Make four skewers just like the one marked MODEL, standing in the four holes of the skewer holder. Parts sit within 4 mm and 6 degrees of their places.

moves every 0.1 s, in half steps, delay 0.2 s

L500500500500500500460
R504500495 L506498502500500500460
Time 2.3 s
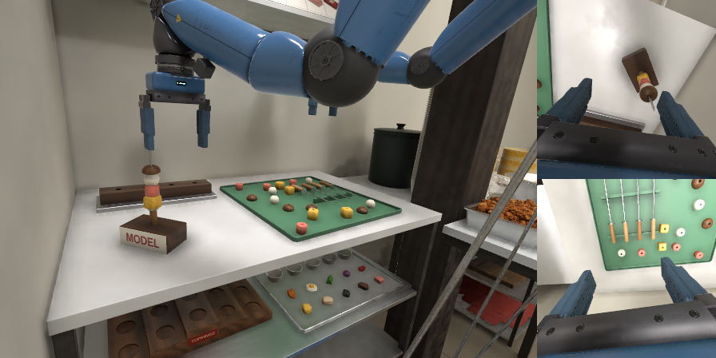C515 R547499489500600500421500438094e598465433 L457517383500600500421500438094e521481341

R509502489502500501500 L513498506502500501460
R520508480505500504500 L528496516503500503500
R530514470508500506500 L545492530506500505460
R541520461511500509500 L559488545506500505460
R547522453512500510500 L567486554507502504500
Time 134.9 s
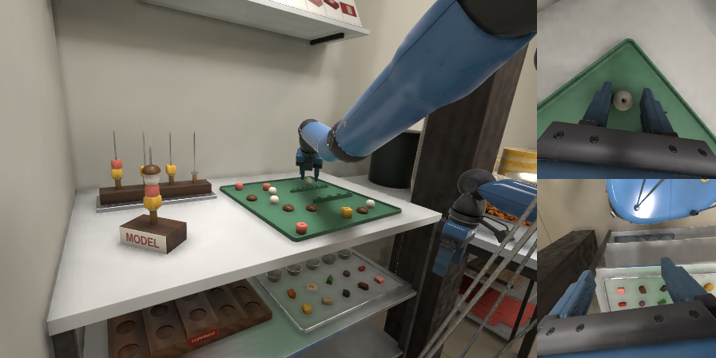C515 R624590410496600506421500438094e670533339 L544561508516582555596500473042e545509396

L500502500
hold
hold
L498500499500502500482
hold
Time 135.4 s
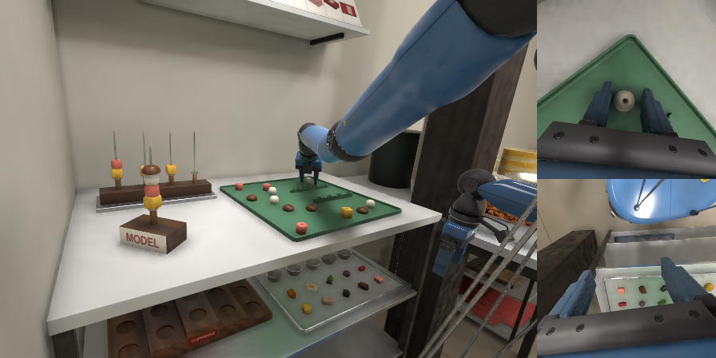C515 R624590410495600506421500438094e670533339 L544563508516582555596500473042e545509396

hold
hold
hold
hold
hold
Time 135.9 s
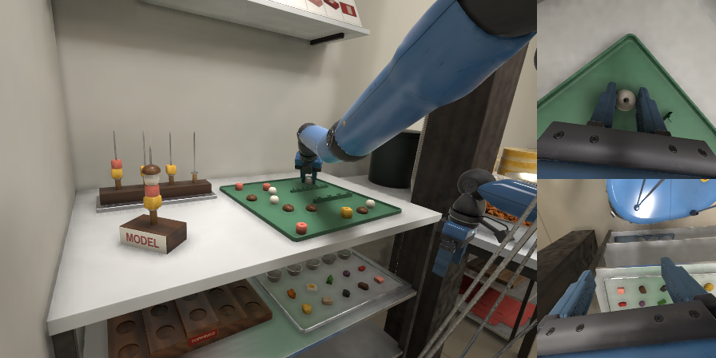C515 R624590410495600506421500438094e670533339 L544563508516582555596500472028e545509396

L500500500500500500495
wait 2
L500494500
L500486500
L502474501
L498464499500498500500
L482454487500496500500
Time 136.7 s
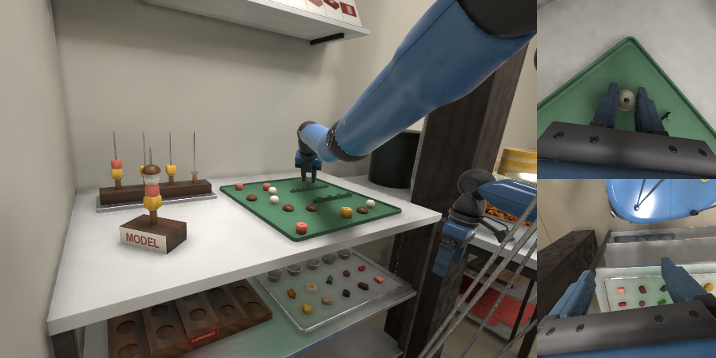C515 R624590410495600506421500438094e670533339 L544560508516582555596500472027e545509396

L462454471500494500500
L444460458500490500500
L433470449500488500500
L426474445500486500500
L423474446500486500500
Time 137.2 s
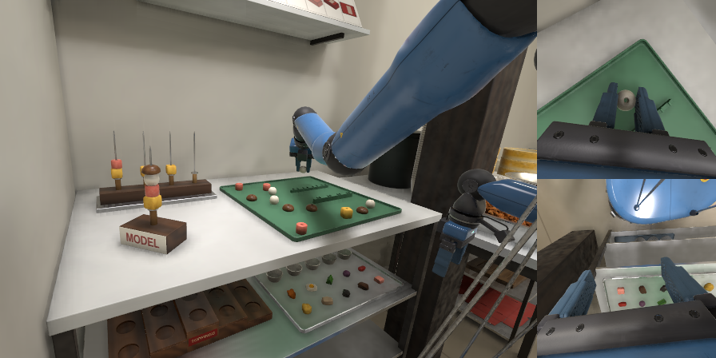C515 R624590410495600505421500438094e670533339 L533549499512582556598500479027e541518389

L426474445500486500500
L426474445498486499500
L427474444498486499500
L427472444500486500500
L427474444499486502500
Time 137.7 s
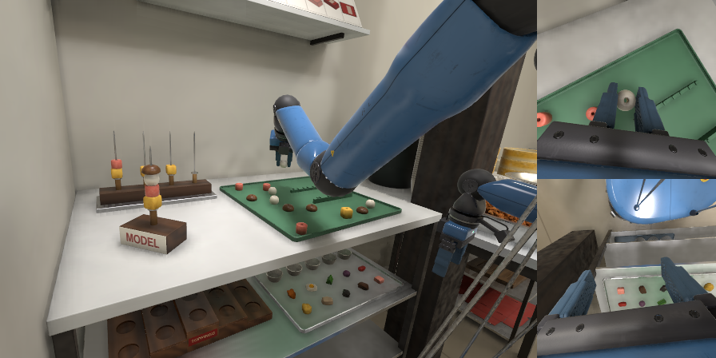C515 R624590410495600506421500438094e670533339 L513541484505582558600500493027e534525381

L426474445499486502500
L426476445500486500500
L426476445500486500500
L426476445500486500500
L424476447498486499500
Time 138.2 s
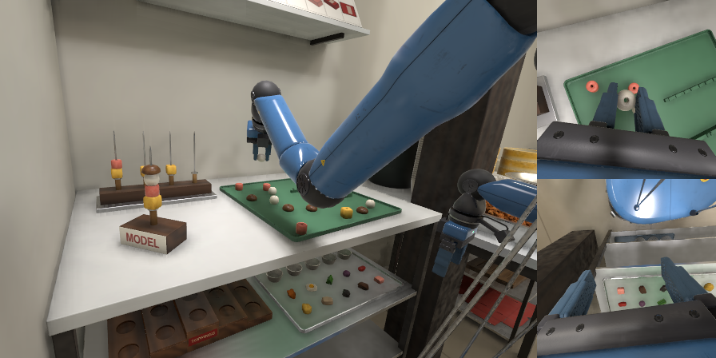C515 R624590410495600506421500438094e670533339 L493534468496582558600500506027e526528374

L423474446498486499500
L422472447500486500500
L423474451499486502500
L422474456499488502500
L418474457500488500500
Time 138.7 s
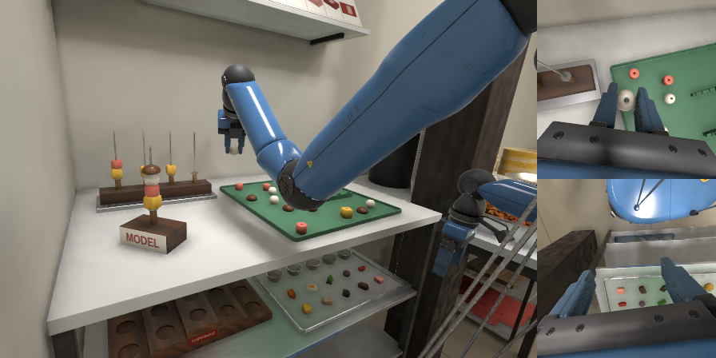C515 R624590410495600506421500438094e670533339 L471527454489582556598500519027e517527369

L414474459500486500500
L412474462500486500500
L412474462500488500500
L414474462500488500500
L416474463500486503500
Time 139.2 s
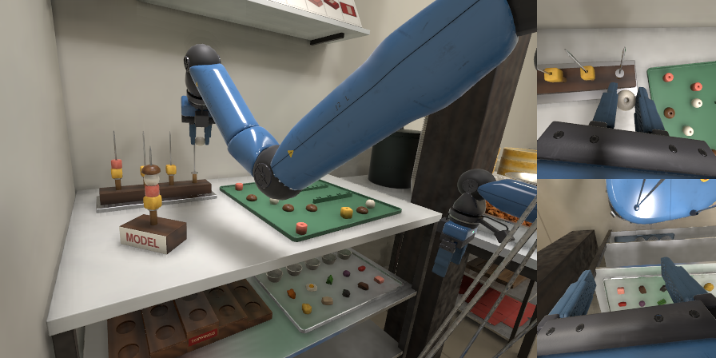C515 R624590410495600506421500438094e670533339 L448520442483582555595499531027e504520367

L414474462500486503500
L413474461500488500500
L414474462500488500500
L417476462500486500500
L416478466500486500500
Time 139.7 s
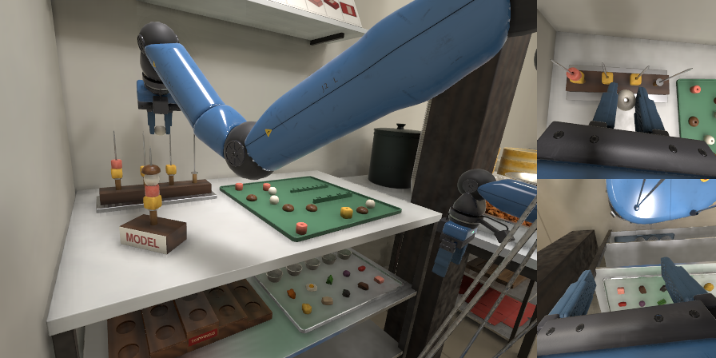C515 R624590410495600506421500438094e670533339 L424513432476582552591500542027e492510363

L414478475500488503500
L423484495500492503500
L437492515500494500500
L455500525
L474508528
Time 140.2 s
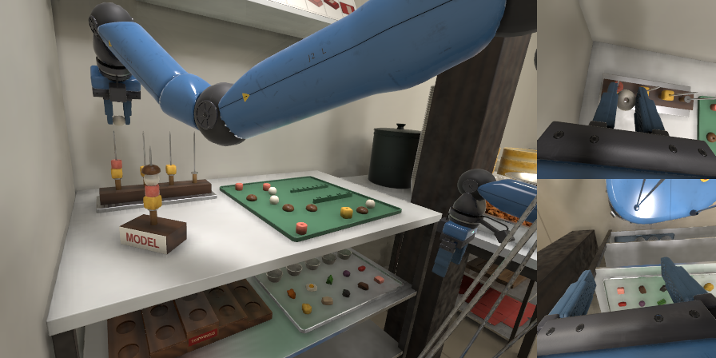C515 R624590410495600506421500438094e670533339 L403509428472582550586499550027e482495362

L489510519
L498508509
L500504503
hold
L500500500
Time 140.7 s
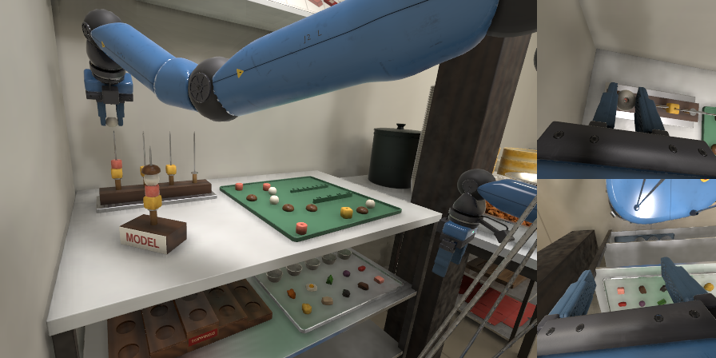C515 R624590410495600506421500438094e670533339 L399511432471582550586500551027e480490364

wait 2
L503502500
L503504500
L503510500
L500512500
L500514500
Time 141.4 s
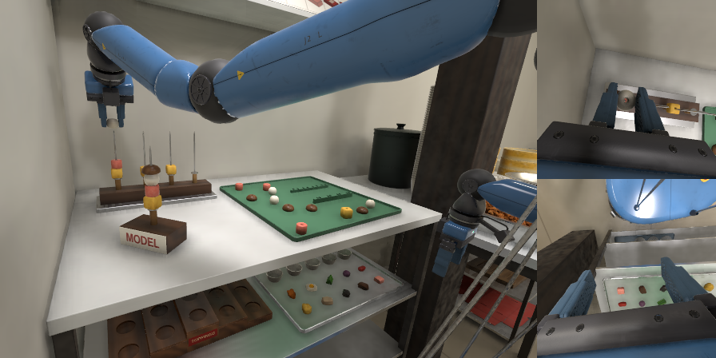C515 R624590410495600506421500438094e670533339 L399513432471582550586500551027e481491364

L500516500
L502520501
L502526501
L500538500
L498550499
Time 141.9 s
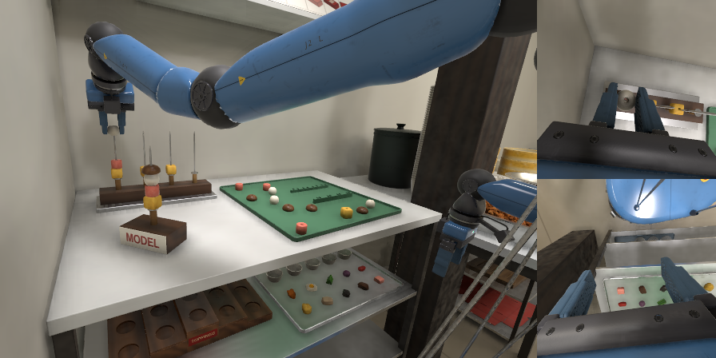C515 R624590410495600506421500438094e670533339 L399518432471582550586500551027e482493364

L500548497
L501540498
L500532500
L500526500
L500516500
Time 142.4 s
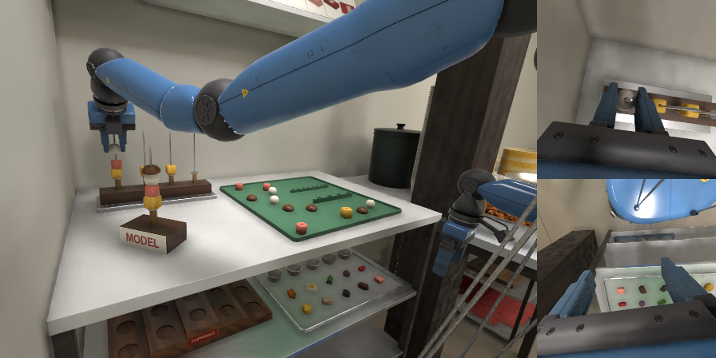C515 R624590410496600506421500438094e670533339 L399530432471582550586500551027e483498362

L500510500
hold
L501502498
hold
hold
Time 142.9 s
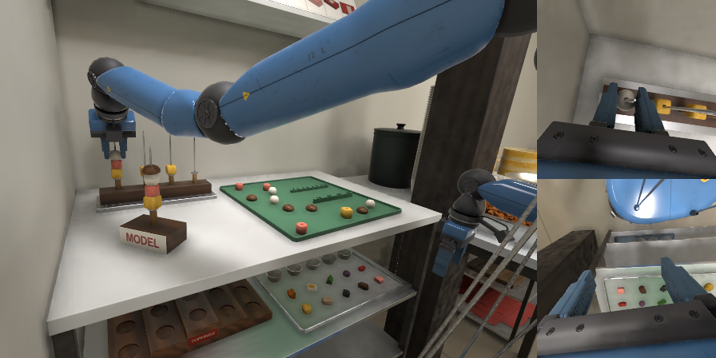C515 R624590410496600506421500438094e670533339 L399533432471582550586500551027e483498362

L500498500500500500514
L500498500500500500511
hold
L500500500
hold
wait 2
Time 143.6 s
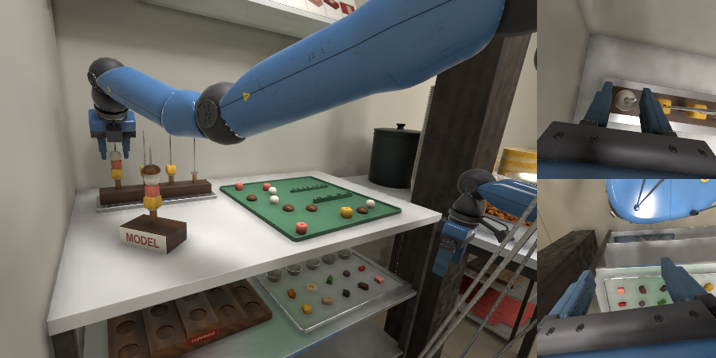C515 R624590410495600506421500438094e670533339 L399533432471582550586500551038e483498362

hold
R500494500 L500494500
R500482500e502488501 L500482500e500488500
R500466500e502472501 L500464500e500472500
R500454500e499462502 L500452500e500460500
R500452500e499460502 L501450498e500458500
R500456500e500460500 L501456498e500460500
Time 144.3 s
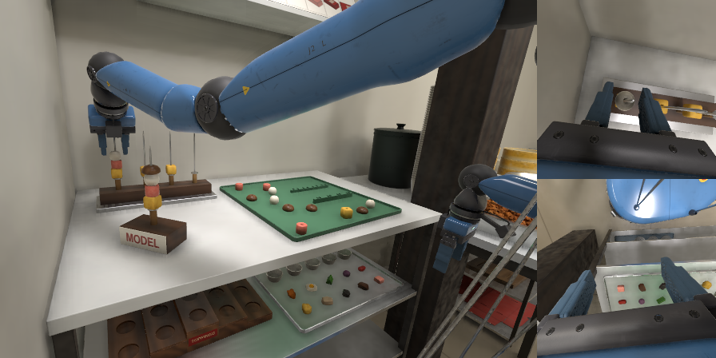C515 R624585410496600506421500438094e670528339 L399527432471582550586500551038e483493362

R500464500e500460500 L500464500e500462500
R500476500e500460500 L500476500e503466500
hold
hold
hold
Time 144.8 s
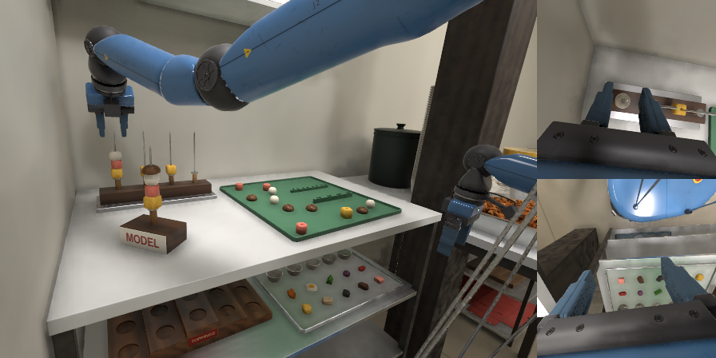C515 R624575410496600506421500438094e670518339 L399518432471582550586500551038e483484362

hold
R501498498
L501498498
L504498493
L507496485
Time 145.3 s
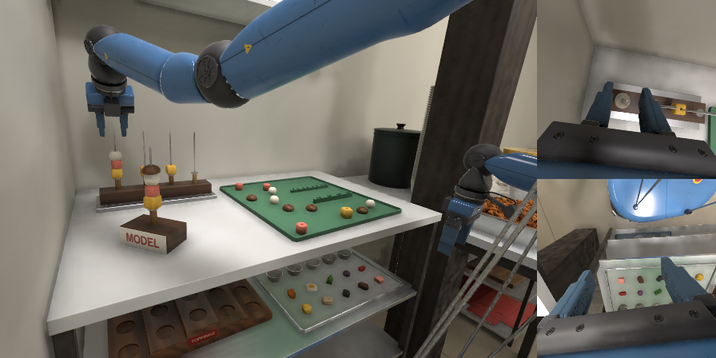C515 R624575410496600506421500438094e670518339 L399518432471582550586500551038e483484362

L514494478
L520492470
L530494465500502500500
L544498466500508500500
L566508480500518500500
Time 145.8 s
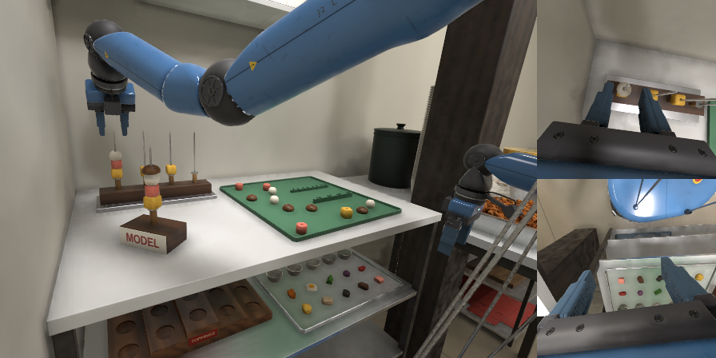C515 R624575410496600506421500438094e670518339 L404516425471582550586500550038e487493358

L583518494500524500500
L589522507500528500500
L591524513498530499500
L592526512498532499500
L592526509501532498500
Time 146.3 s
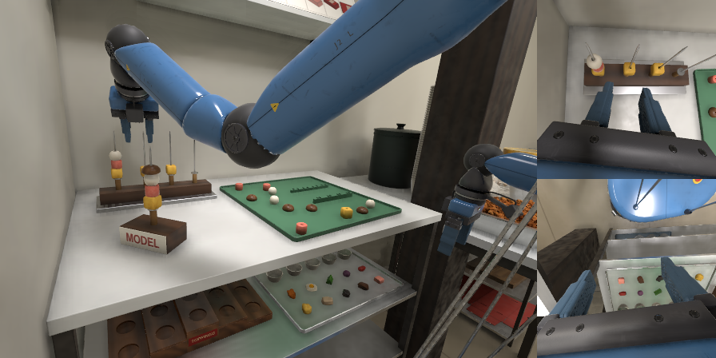C515 R624575410496600506421500438094e670518339 L425521423482582555595500531038e497508354

L594526509501530498500
L594526509500530500500
L593528508498532499500
L593528508498532499500
L591526506500530500500
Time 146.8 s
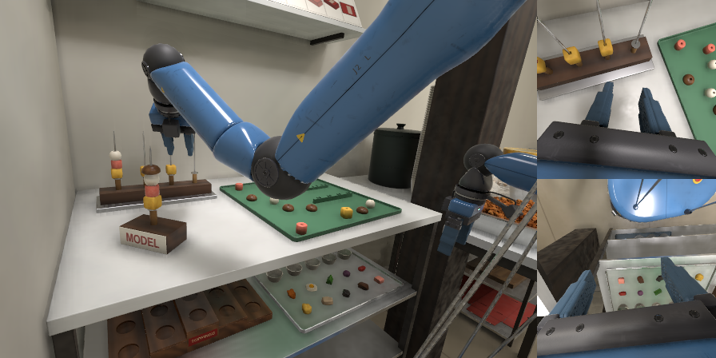C515 R624575410496600506421500438094e670518339 L451528426498582557600500502038e509518352

L593526505501530498500
L591526506500530497500
L589526507498530499500
L589526507500530500500
L590524505501530498500
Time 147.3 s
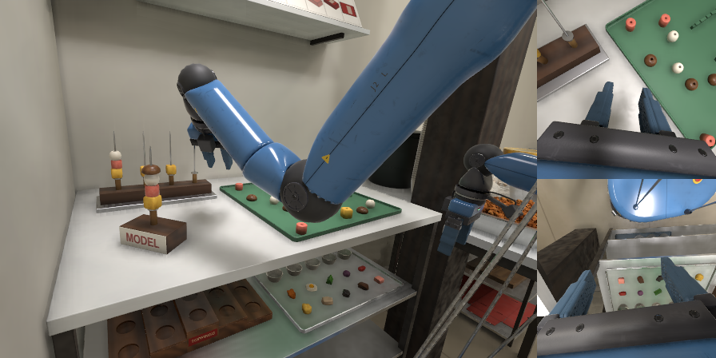C515 R624575410496600506421500438094e670518339 L476535427515582555597500474038e520525349

L588522504501530498500
L588522504500530500500
L588522504498530499500
L588524504500530500500
L588524504500530500500
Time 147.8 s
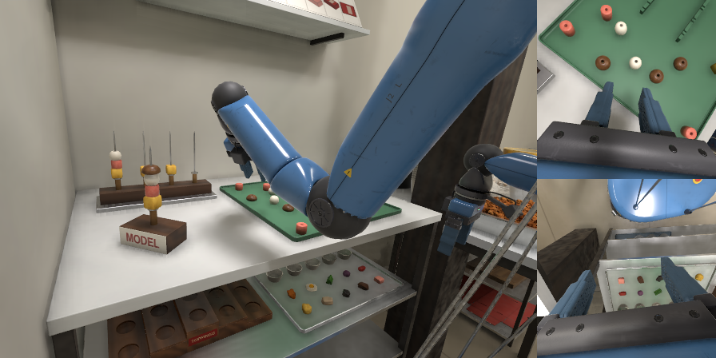C515 R624575410496600506421500438094e670518339 L500542429530582549585500448038e530530347

L588522504500530500500
L585518501501532498500
L585514498500532497500
L583514494498532499500
L580512492500534500500
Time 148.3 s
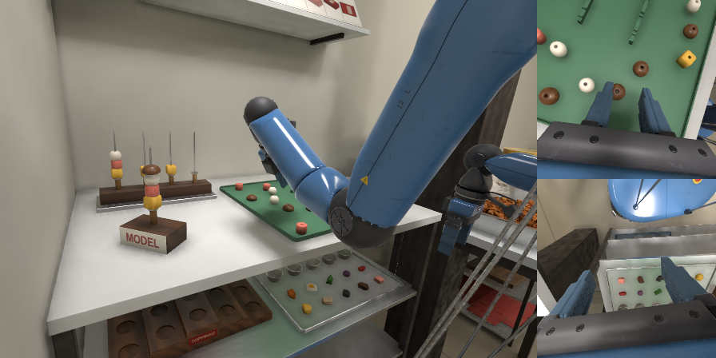C515 R624575410496600506421500438094e670518339 L524548430543582538566500425038e538532345

L577512492500534500500
L576512493500534500500
L577512492501534498500
L577512489501534498500
L571510490498532499500
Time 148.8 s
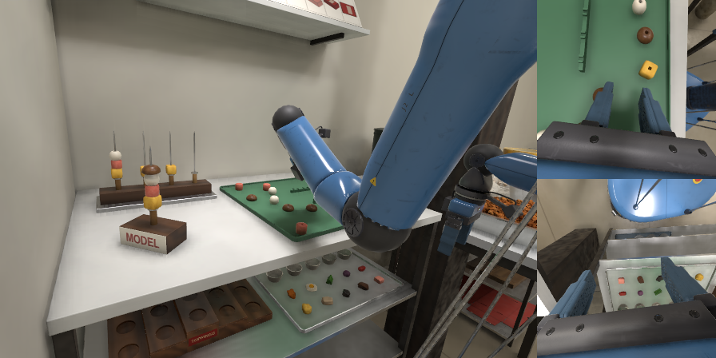C515 R624575410496600506421500438094e670518339 L546551428553582523539501408038e544533346

L562514492498528499500
L542524496500520500500
L524534499500510500500
L509536502
L502532501
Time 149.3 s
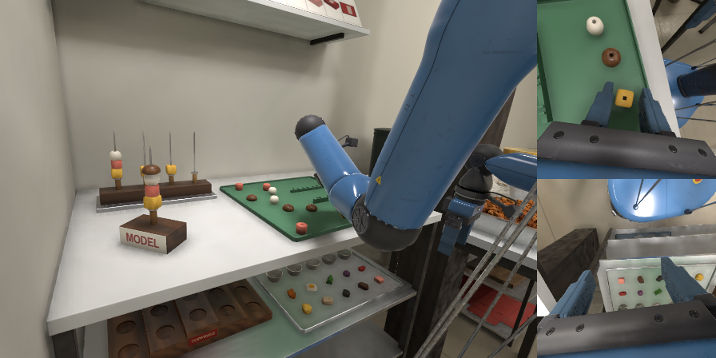C515 R624575410495600506421500438094e670518339 L560557426556582510518500402038e547533347

L500520500
L500510500
L499504502
hold
hold
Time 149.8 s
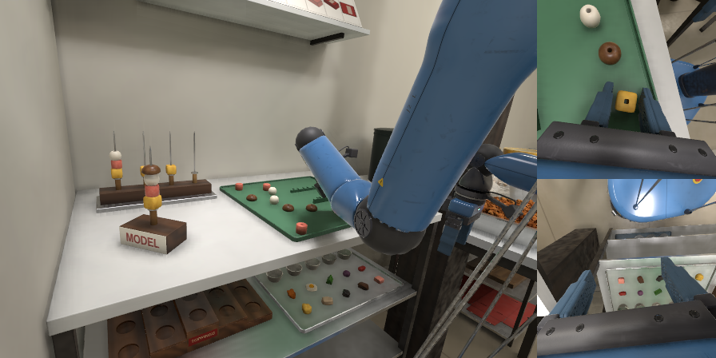C515 R624575410495600506421500438094e670518339 L561563426557582510518500402038e548533346

L500500500500500500483
hold
hold
hold
hold
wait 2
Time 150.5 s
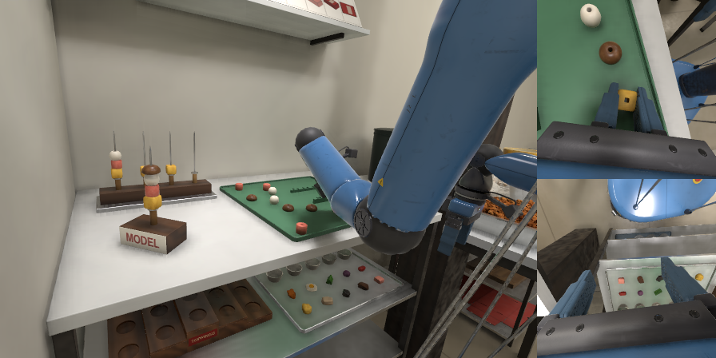C515 R624575410495600506421500438094e670518339 L561563426557582510518500402025e548533346

L501500498500500500495
hold
L500500500
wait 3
L498494499
L498486499
L497472500
L493462502500496500500
L475464508500486500500
